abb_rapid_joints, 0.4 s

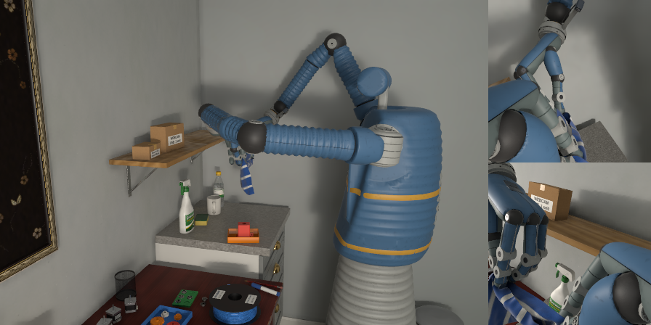R joints 157 6 -10 119 -92 37 78, 635 -215 1256, 1 39 -92, 93 33 15, 0, tips 26 66 199, 37 86 201, 7 82 200, -22 81 193. L joints 96 27 93 79 -46 -66 -42, 635 -39 1256, -21 -19 -96, 2 98 -20, 0, tips 25 -64 198, 38 -84 201, 7 -81 199, -22 -81 194. Torso joints 408. Camera 128 1709 1637, 26 -94 -21, -96 -27 0
T_ROB_R: MoveAbsJ [156.6,5.9,-10.4,119.4,-91.8,37.2,78.1], vmax, fine, tool0;
T_ROB_R: g_MoveTo 0.0;
T_ROB_R: Set_thumb [26.2,65.7,198.9];
T_ROB_R: Set_index [36.8,86.1,201.2];
T_ROB_R: Set_middle [7.0,81.7,199.9];
T_ROB_R: Set_ring [-21.9,80.5,193.5];
T_ROB_L: MoveAbsJ [96.1,26.6,92.7,79.0,-45.8,-65.6,-42.3], vmax, fine, tool0;
T_ROB_L: g_MoveTo 0.0;
T_ROB_L: Set_thumb [24.6,-63.7,198.1];
T_ROB_L: Set_index [37.6,-84.1,201.1];
T_ROB_L: Set_middle [7.0,-81.4,198.6];
T_ROB_L: Set_ring [-21.9,-80.6,194.0];
Set_torso [408.1];

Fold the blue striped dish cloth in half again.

T_ROB_R: MoveAbsJ [160.7,4.1,-9.7,122.5,-86.2,32.7,70.3], vmax, fine, tool0;
T_ROB_R: Set_thumb [29.6,95.3,187.4];
T_ROB_R: Set_index [36.4,66.6,193.2];
T_ROB_R: Set_middle [7.9,72.8,195.4];
T_ROB_L: MoveAbsJ [95.7,25.9,92.1,78.9,-46.3,-64.3,-41.9], vmax, fine, tool0;
T_ROB_L: g_MoveTo 0.5;
T_ROB_L: Set_thumb [29.6,-90.8,187.7];
T_ROB_L: Set_index [35.8,-64.7,194.1];
T_ROB_L: Set_middle [7.2,-76.3,196.5];
T_ROB_L: Set_ring [-21.9,-80.5,194.0];
